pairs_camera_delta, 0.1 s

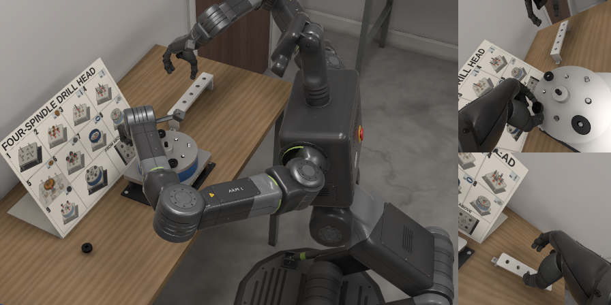R -139 -237 2018, 0 74 68, -88 -32 34, 59, tips 15 10 124, 24 84 125, 6 84 125, -10 40 66, -22 39 60. L -231 -5 1845, 1 73 69, 32 65 -69, 14, tips 16 -26 124, 15 -65 125, 7 -44 75, -10 -41 67, -21 -40 60. Camera 1391, 0 -73 -68

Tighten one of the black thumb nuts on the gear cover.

R: position x=+0 y=+0 z=+0 grip=+1 thumb thumb_x=+0 thumb_y=-1 thumb_z=+0 index index_x=+0 index_y=+0 index_z=+0 middle middle_x=+0 middle_y=-1 middle_z=+0 ring ring_x=+0 ring_y=+0 ring_z=+0 little little_x=+0 little_y=+0 little_z=+0 | L: position x=+0 y=+0 z=+0 rotation rx=+0.1 ry=+0.0 rz=+0.0 grip=-14 thumb thumb_x=-2 thumb_y=-11 thumb_z=-2 index index_x=+1 index_y=+10 index_z=-1 middle middle_x=+0 middle_y=+0 middle_z=+0 ring ring_x=+0 ring_y=+0 ring_z=-1 little little_x=+0 little_y=+0 little_z=-1
